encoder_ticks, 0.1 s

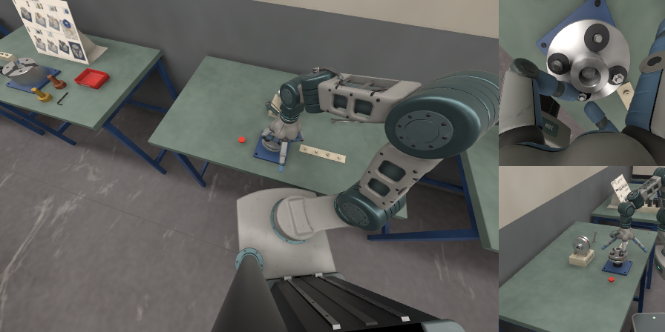R joints 87 -116 10 116 0 54 130, 360 -3 98, 0 0 -100, -18 -98 0, 18, tips 0 -19 128, 124 0 138, 0 18 128, -124 0 138. Torso joints 585. Base. Camera 0 158 684, 42 -4 -91, -9 -100 0
3034,729,2159,3370,2050,2662,3523,18,0,-19,128,124,0,138,0,18,128,-124,0,138,585,0,0,2048

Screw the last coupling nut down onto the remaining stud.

3024,737,2149,3374,2050,2669,3451,19,0,-19,128,124,0,138,0,19,128,-124,0,138,585,0,0,2048
